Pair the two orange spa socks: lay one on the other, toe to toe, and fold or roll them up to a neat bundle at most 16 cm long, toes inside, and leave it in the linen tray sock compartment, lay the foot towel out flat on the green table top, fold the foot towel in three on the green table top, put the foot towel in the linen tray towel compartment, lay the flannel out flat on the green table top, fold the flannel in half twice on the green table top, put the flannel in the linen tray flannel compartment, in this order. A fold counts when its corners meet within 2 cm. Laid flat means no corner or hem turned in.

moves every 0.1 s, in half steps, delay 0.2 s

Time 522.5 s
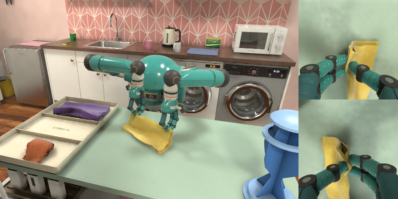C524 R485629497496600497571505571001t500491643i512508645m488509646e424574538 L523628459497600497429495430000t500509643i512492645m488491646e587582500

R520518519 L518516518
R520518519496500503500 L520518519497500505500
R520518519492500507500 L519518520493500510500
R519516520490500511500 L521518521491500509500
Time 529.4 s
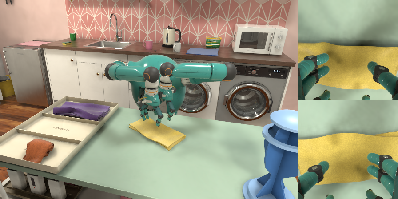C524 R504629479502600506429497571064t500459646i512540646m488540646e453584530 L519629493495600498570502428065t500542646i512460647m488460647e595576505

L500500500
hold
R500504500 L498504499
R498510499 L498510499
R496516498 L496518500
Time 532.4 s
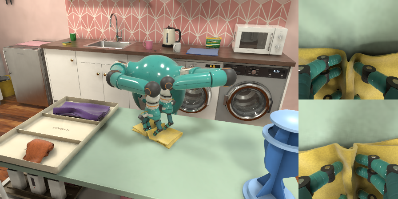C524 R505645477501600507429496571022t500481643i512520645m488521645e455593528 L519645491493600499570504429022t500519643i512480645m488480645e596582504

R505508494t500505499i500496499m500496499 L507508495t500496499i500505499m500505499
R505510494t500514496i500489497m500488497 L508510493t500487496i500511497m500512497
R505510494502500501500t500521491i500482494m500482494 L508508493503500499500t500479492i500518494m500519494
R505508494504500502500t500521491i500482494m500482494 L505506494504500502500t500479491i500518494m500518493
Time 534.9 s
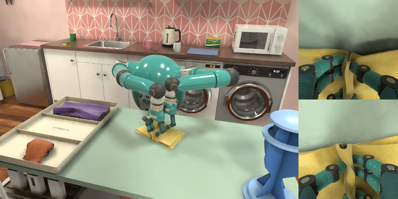C524 R509644474498600510429492570006t500490643i512512645m488514645e468593529 L522644488490600502570508429005t500509642i512487645m488488645e600583505

R501480498i500484493 L499480502
R502478501 L501478503i500517493
R500474500 L502474501m500517493
R500470500 L503470499
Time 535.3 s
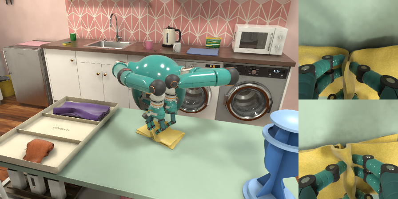C524 R509640473498600509429492570006t500490643i512512645m488513645e469591530 L522640488491600502570508429004t500509642i512487645m488488645e600582505

R500470500 L503470499
R500468500 L502468501t500481490i500518492m500517492
R500466500 L500466500
R498464499 L499464502
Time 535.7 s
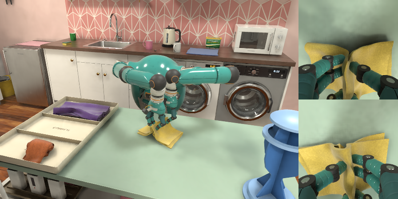C524 R509634474498600509429492570006t500490643i512512645m488513645e471588531 L522634488491600502570508429004t500509643i512487645m488488645e600580506

R497462501 L499462502
R496462503e550484520 L501460503e496480505
R496460505500502500500 L498458504500502500500
R496456509500506500500 L497458505500504500500
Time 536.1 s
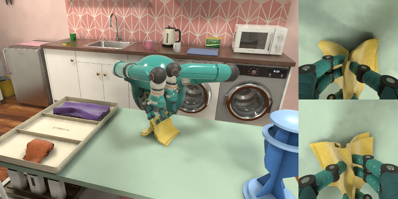C524 R509626474498600510429492570006t500490643i512511645m488513645e477584533 L522626488490600502570508429004t500509643i512487645m488488645e599577507

R492458507500512500500e482476500 L498460504498512499500
R491462509499518502500e460468496 L498462504499520497500
R488468512499524502500 L498466504500522500500
R485474517500524500500 L497476505500522500500
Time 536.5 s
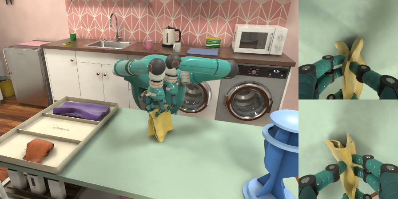C524 R508617475499600509433493574006t500490643i512511645m488513645e481580536 L522616489491600502565507424004t500509643i512488645m488489645e598573507

R484478519499524497500 L497480505498522499500
R482486523498524499500 L494484508498524499500m500517492
R481490529500524500500 L489488513498524499500
R480492532500524500500 L485490517498522499500
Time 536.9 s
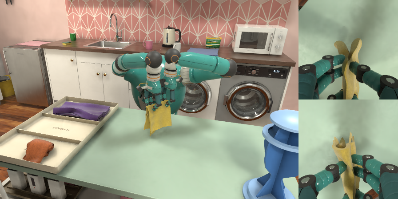C524 R505611479500600508448493585005t500490643i512511645m488513645e466573534 L521611490491600502551507415004t500509643i512488645m488489645e596571507

R474492534500524500500 L483490521500522500500
R473492538499524497500 L481492524500522500500
R473494542499524497500e432480516 L480494528498524499500
R473496542500522500500m500483493 L478496527498524499500e481492497
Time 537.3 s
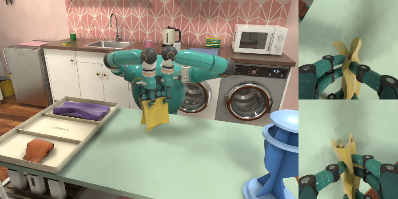C524 R500609486502600507463494593005t500490643i512511645m488513645e451570534 L518609494492600503536506407004t500509643i512488645m488489645e593571506

R473496542502522501500 L478496527500522500500
R475496541500524500500t500519490 L481496526500522500500
R477500542500524500500 L481500524500524500500
R480498541500522500500 L482500523498524499500
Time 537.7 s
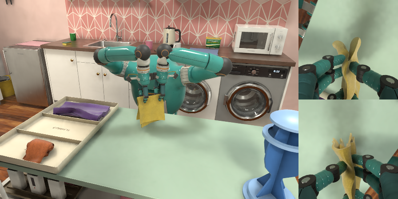C524 R494608495503600506479495598005t500490643i512511645m488513645e438565538 L513608500493600503520505402004t500509643i512488645m488489645e589569506

R481498540500522500500 L484500523498522499500
R482498540500524500500e461500516 L484500523500522500500
R483500539500522500500 L485500522500522500500
R484502537500522500500 L486500520500522500500
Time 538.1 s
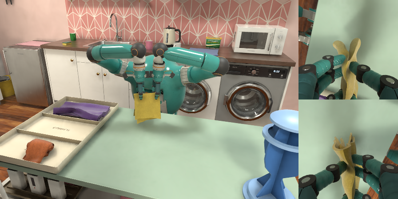C524 R490608504504600504496496600005t500490643i512511645m488513645e428563542 L509608505494600504503504400003t500509643i512488645m488489645e585569504

R488500534500520500500 L486500520498520499500
R489500532500518500500 L489502519498518499500
R489500528501516498500 L489502517499516502500
R490502526501514498500 L489504514500514500500
